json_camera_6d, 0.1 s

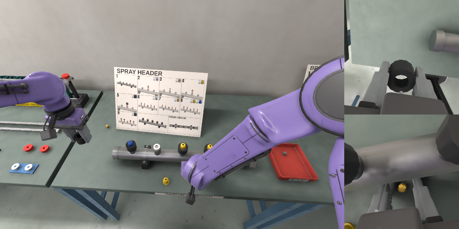R 81 215 631, 3 28 96, 100 5 -5, 34. L -313 79 542, 0 69 72, 100 6 -6, 37. Base. Head 5 46. Camera 627, 0 -69 -72
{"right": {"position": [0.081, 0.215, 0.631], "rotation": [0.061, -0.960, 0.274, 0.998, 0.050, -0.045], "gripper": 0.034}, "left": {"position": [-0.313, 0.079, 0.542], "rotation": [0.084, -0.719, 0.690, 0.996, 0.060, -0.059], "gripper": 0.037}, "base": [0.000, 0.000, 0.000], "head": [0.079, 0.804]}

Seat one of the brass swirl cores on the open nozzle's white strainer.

{"right": {"position": [0.081, 0.215, 0.631], "rotation": [0.061, -0.960, 0.275, 0.998, 0.050, -0.045], "gripper": 0.000}, "left": {"position": [-0.313, 0.079, 0.542], "rotation": [0.084, -0.719, 0.690, 0.996, 0.060, -0.059], "gripper": 0.027}, "base": [0.000, 0.000, 0.000], "head": [0.079, 0.804]}
